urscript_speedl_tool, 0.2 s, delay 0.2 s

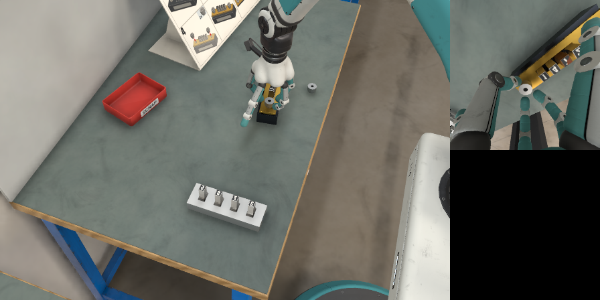R 116 859 822, 1 100 0, 95 -1 -32, 32, tips 0 -24 146, 113 -36 129, 14 19 147, -14 19 147, -113 -37 129. Base. Camera 1783, 0 80 61, 100 0 0

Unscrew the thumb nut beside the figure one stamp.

speedl(in_tool([0.000, 0.002, -0.001, -0.01, -0.01, 0.23]), a=5)
rq_move(204)
set_thumb([0.000, 0.000, 0.000])
set_index([0.000, 0.000, 0.000])
set_middle([0.000, 0.000, 0.000])
set_ring([0.000, 0.000, 0.000])
set_little([0.000, 0.000, 0.000])
set_base([0.000, 0.000, 0.00])
